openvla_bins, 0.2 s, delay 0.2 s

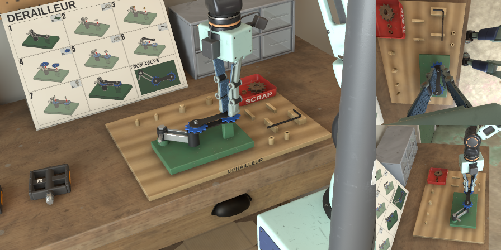R 89 -45 1106, 9 84 54, 65 36 -67, 14. Base. Camera 1555, -9 -84 -53

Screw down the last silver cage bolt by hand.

128 128 128 120 52 80 27 128 128 128
